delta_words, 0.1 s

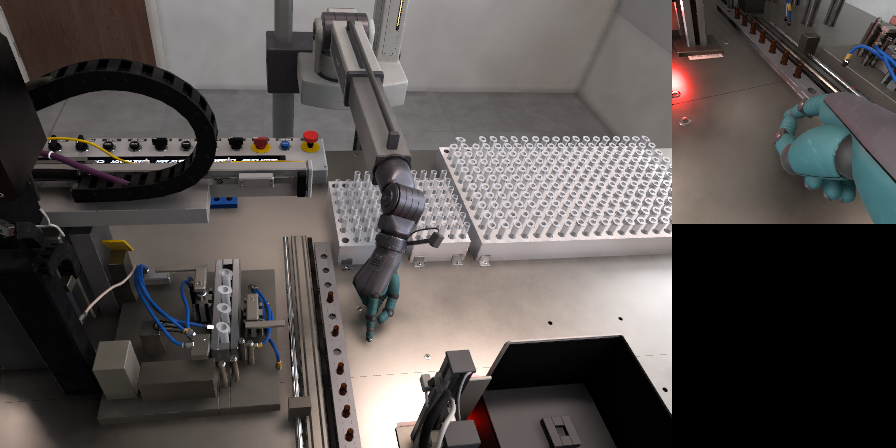R 167 816 580, 27 92 -28, -72 0 -69, 0, tips 33 78 94, 29 111 116, 5 29 74, -8 26 68, -19 29 65. Camera 822, 6 70 71, 100 -8 0

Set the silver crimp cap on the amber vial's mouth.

R away 4 tipaway 1t500500500i500501500m500500500r500500500l501500500
